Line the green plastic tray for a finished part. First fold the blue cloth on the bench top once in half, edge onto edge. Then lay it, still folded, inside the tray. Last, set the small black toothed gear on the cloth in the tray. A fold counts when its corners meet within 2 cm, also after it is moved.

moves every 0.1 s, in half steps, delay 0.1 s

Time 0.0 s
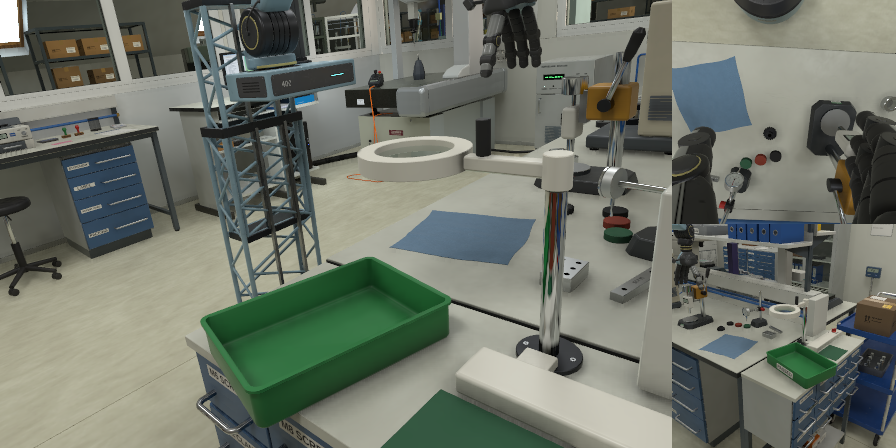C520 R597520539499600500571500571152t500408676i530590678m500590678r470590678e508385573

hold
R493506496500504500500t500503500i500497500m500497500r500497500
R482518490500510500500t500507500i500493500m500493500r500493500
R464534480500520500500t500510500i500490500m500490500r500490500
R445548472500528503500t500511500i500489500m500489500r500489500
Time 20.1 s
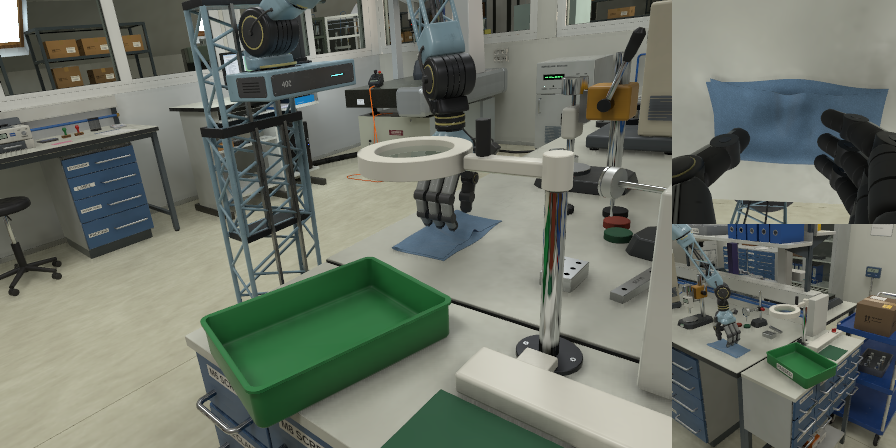C520 R553590493500600500429500430079t500448676i530550678m500550678r470550678e537425555

R499528499
R496518501500494500500
R493506507499488499500
R488506511500478500500
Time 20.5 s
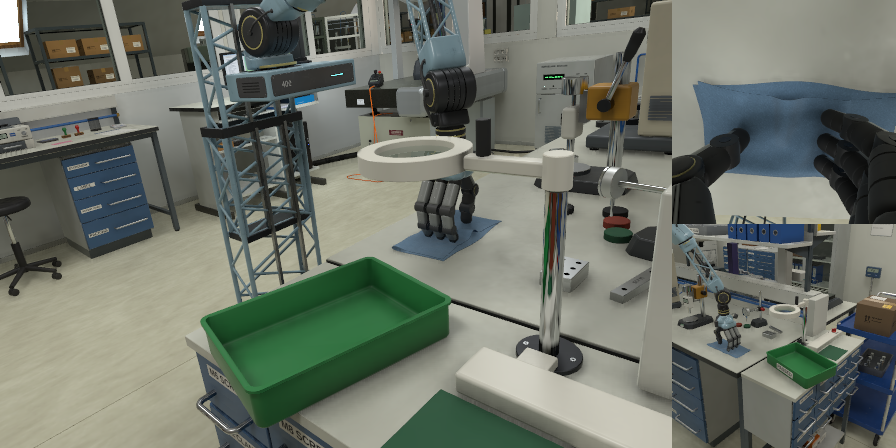C520 R553595492500600500430500428079t500448676i530550678m500550678r470549678e538429553

R483506514500470500500r500501500
R480506514500466500500r500502500
R476506515500464500500m500501500
R474506514500462500500
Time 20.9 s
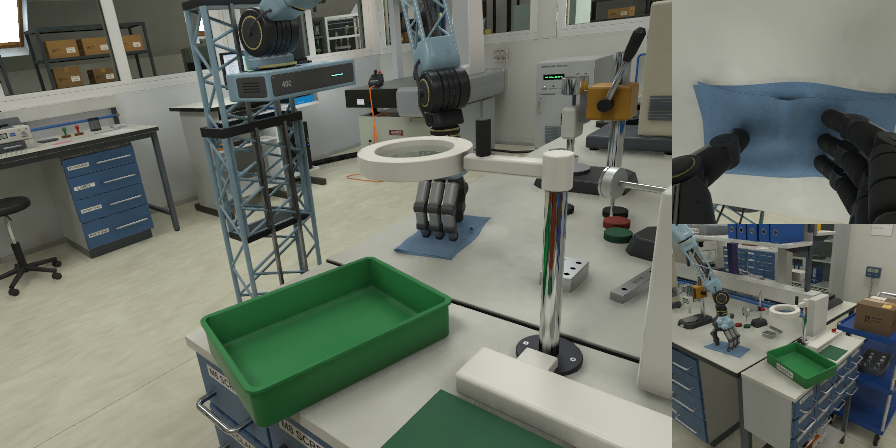C520 R550595495500600499445500416079t500448676i530550678m500550678r470550678e534426552

R476506512500462500500
R474506511501462501500t500500499r500502501
R473506509501462501500
R472506508500462500500
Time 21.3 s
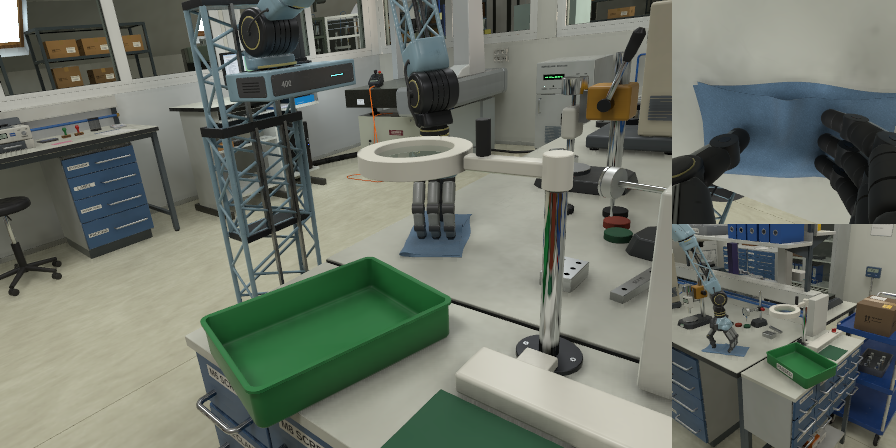C520 R546595497500600500469500405079t500448676i530550678m500550678r470550678e528423548

R473506507500462500500t500499500
R472506502501462501500
R473506501503462500500
R472506500501462499500
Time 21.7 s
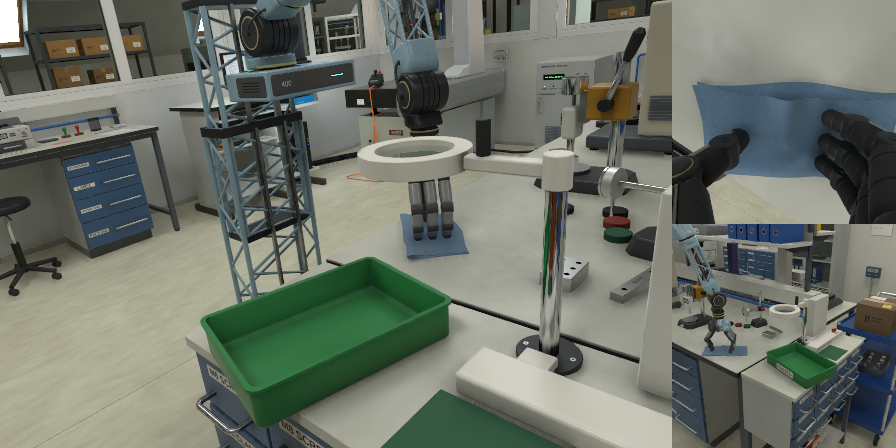C520 R540595498500600499496499400079t500448675i530550678m500550678r470550678e523421545

R472506497500462500500t500499501
R473506495501462501500m500501501
R475506494501462501500
R473506492500462500500
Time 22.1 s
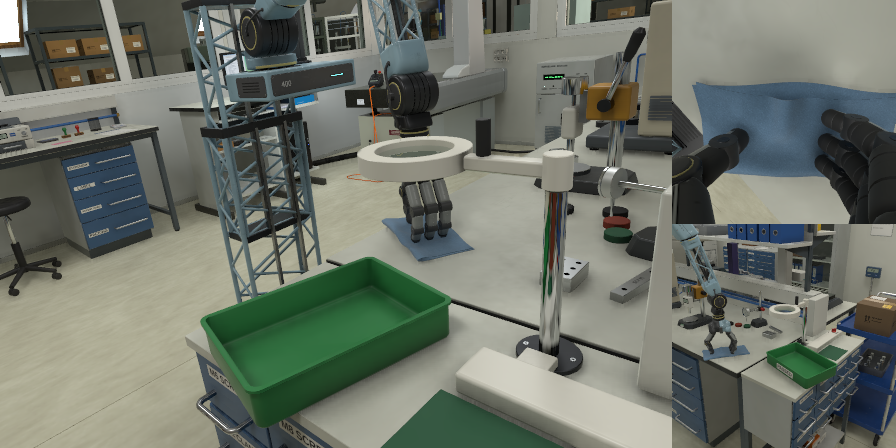C520 R535595497500600499523499403080t500447676i530550678m500551678r470550678e516420541

R472506491501462499500
R475506491501462499500
R475508488500462500500
R478508485501464501500
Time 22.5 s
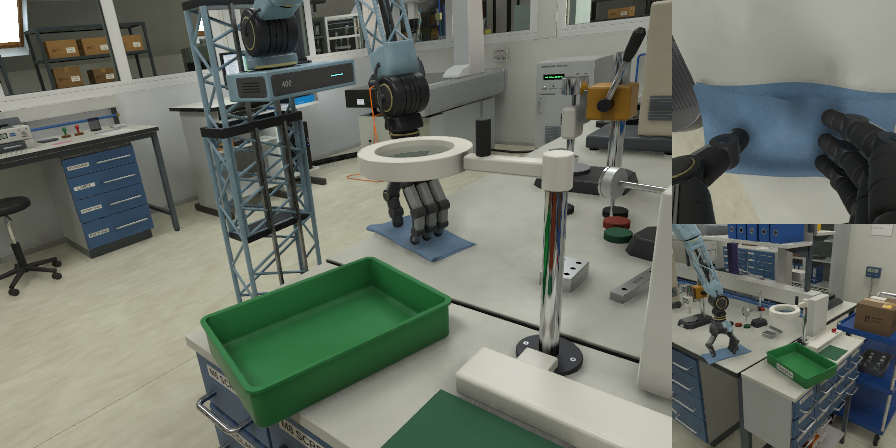C520 R530595496501600500549499413080t500447676i530550678m500551678r470551678e509420537

R480508486501466501500
R483508488500474500500r500501500
R487504493500482500500
R493488496m500500499
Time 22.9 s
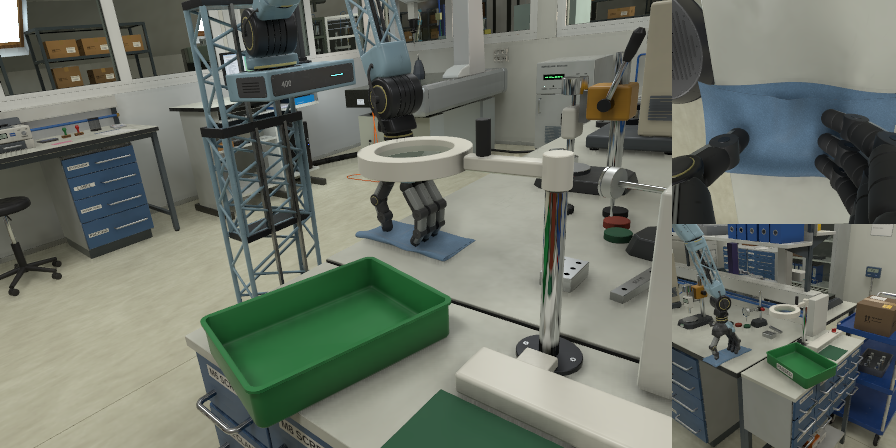C520 R527595493501600500568499427080t500447676i530550678m500551678r470551678e503420534

R494470500500496500500
R487452513497498497500t500501500r500499500
R477448528494500494500t500501500r500499500
R460470547492500491500
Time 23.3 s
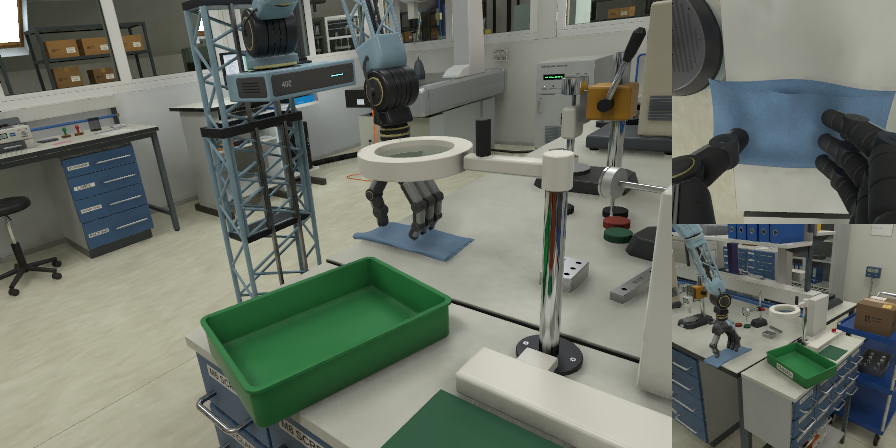C520 R525590493501600499571499430080t500447676i530550678m500550678r470551678e500415536

R448496561489500488500
R452508557490500490500m500500501
R465506542493500493500
R483504522496500496500
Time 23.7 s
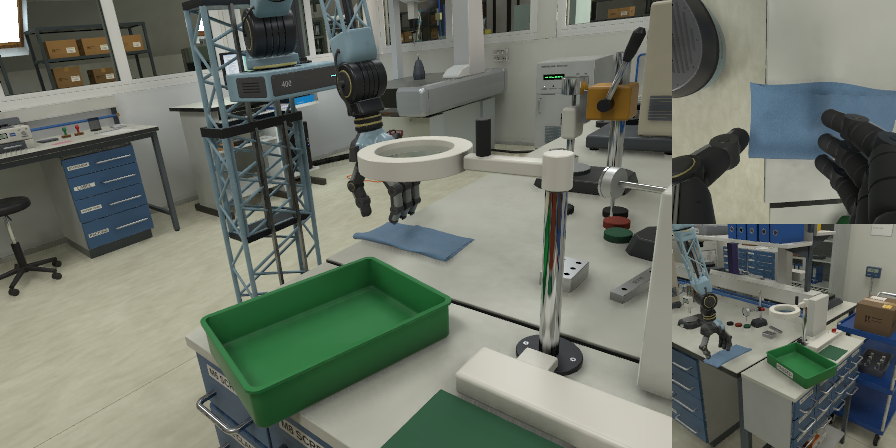C520 R516586504508599492571488430080t500447676i530550678m500551678r470551678e492407538

R494502508
hold
hold
R494506506497500497500t500503500i500496501m500497500r500497500
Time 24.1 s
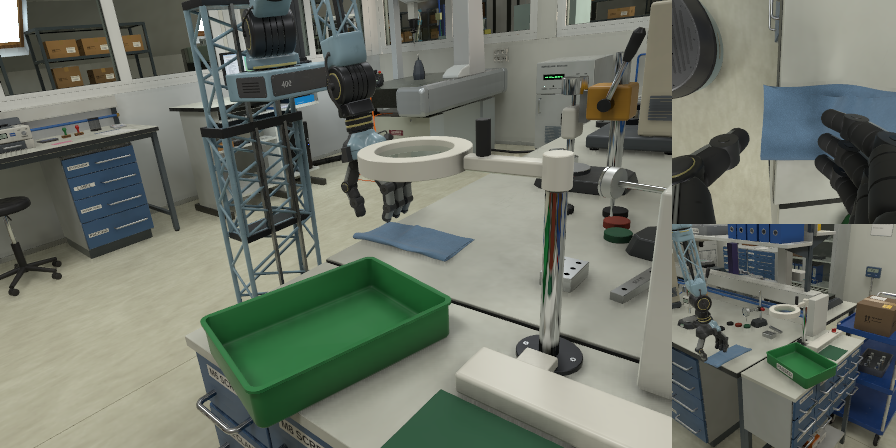C520 R514587507510599490570485430080t500447676i530550678m500551678r470551678e490406538

R488512511492500491500t500507500i500493501m500493500r500493500
R478520521485500484500t500510500i500490500m500490500r500490500
R473524526479500478500t500512500i500489500m500488500r500488500
R474528528476500476500t500503499i500498499m500499499r500499499e426544449
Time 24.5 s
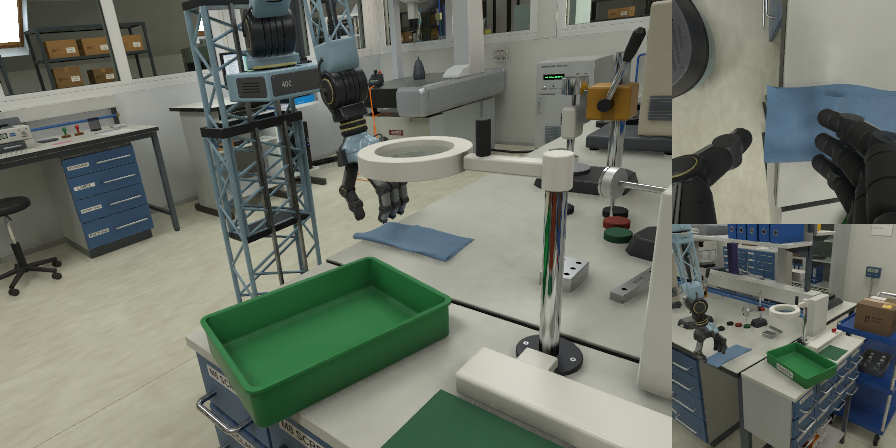C520 R512588508514598486570480431073t500451676i530546679m500547678r470547678e485408535

R480528519472500474500t500511498i500494499m500494499r500494499e423558443
R488528514472500474500t500502500i500498500m500498500r500498500e427572442
R494528508474500473500t500504500i500496500m500495500r500495500e432584441
R497526503474500473500t500504500m500498500r500498500
